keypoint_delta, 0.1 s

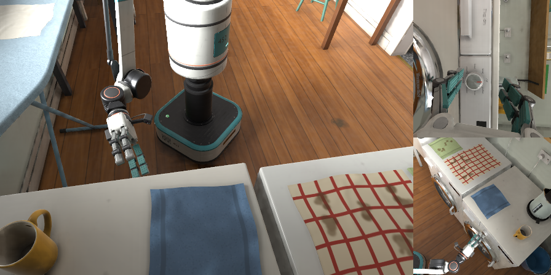R -189 621 406, 38 7 -92, -20 -97 -16, 90. Camera 1424, 1 78 63, 100 -2 0

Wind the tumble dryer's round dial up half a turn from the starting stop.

R494520497498499498494500498
